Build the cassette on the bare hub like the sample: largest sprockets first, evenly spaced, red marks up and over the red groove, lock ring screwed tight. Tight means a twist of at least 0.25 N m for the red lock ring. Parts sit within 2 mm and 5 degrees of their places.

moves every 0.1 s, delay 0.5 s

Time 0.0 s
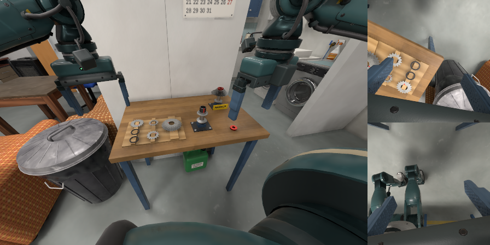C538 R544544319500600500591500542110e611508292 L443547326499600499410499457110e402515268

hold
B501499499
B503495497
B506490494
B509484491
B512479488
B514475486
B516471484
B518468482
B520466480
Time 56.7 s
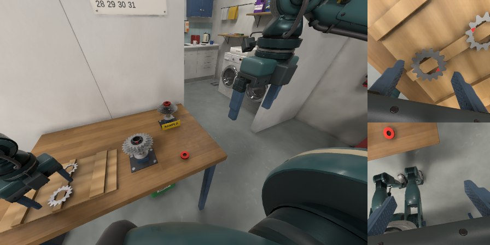C538 R545547319500600500591500542110e612510292 L397609294501600501542499591077e372537225

L500510500
L500508499
L500506500
L500503500500499500500
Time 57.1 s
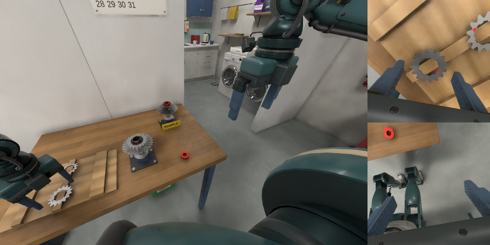C538 R545547319500600500591500542110e612510292 L397611294501600501542499591077e372538226

hold
hold
L500500500500500500460
L500500500500500500460
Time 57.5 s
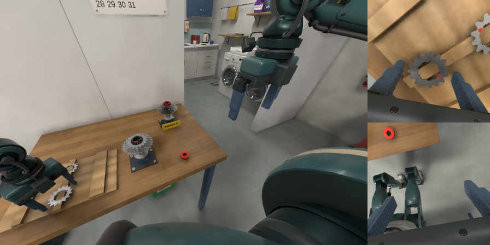C538 R545547319500600500591500542110e612510292 L398615294501600501542499591077e372540226

L500500500500500500460
L500500500500500500460
L500499500500500500490
L500499500500500500490
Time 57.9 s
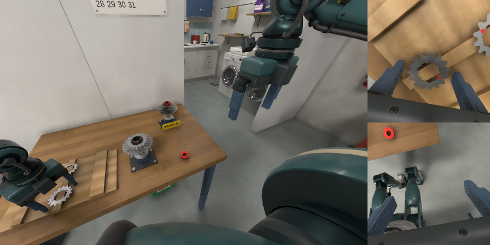C538 R545547319500600500591500542110e612510292 L397615294501600501541499591077e372540226

L500500500500500500490
hold
hold
hold
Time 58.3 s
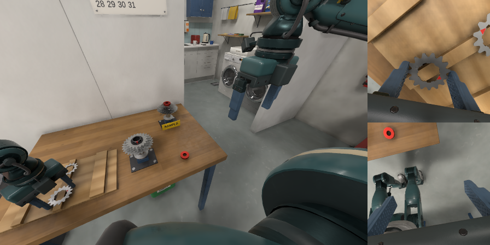C538 R545547319500600500591500542110e612510292 L398615294501600501541499591062e372540226

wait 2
L499492501
L499485501500501500500
L500479501500502500500
L502477500500503500500
L504475502500506500500
L507475503500509500500
L510477505500513500500
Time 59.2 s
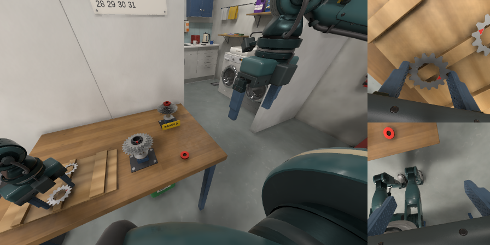C538 R545547319500600500591500542110e613510292 L397612294501600501542499591062e372539226

L511479507500516500500
L512482508500518500500
L513483508500519500500e505488512
L514485509500519500500e505490513
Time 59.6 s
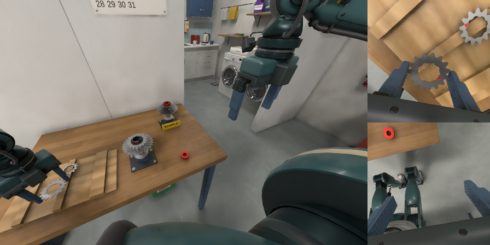C538 R545547319500600500591500542110e612510292 L399602295500600501549499587062e372535225

L514486509500519500500
L513490509500518500500
L513492509500517500500
L513493509500516500500
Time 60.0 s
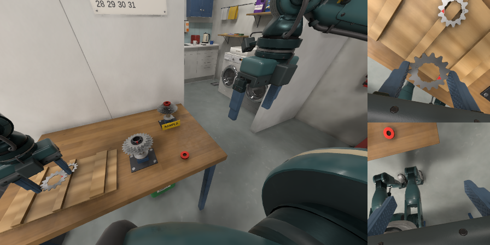C538 R545547319500600500591500542110e612510292 L403595298501600501567499574062e373533228

L514493509500515500500
L514494509500515500500
L514494509500515500500
L515495510500515500500
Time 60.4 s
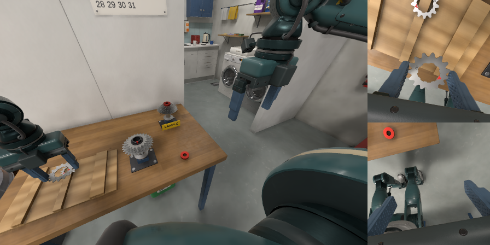C538 R545547319500600500591500542110e613510292 L410590302501600501586499551062e375530235

L516495511500515500500
L516495512500515500500
L516496512500515500500
L518496512500515500500
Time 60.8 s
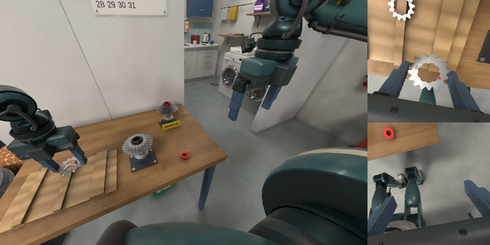C538 R545547319500600500591500542110e613510292 L416587306501600500595499530062e378529241

L518496512500515500500
L518495512500515500500e512496516
L518496512501515499500e512495515
L519496512501515500500
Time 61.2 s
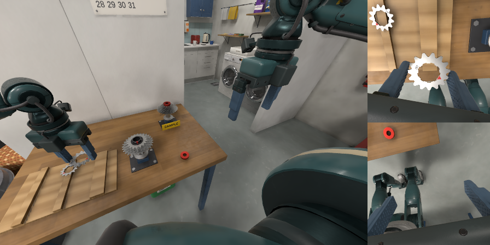C538 R545547319500600500591500542110e613510292 L422585311501600500600499508062e382528247

L519497512500515500500
L520498512500515500500
L520498512500515500500
L519498512500515500500
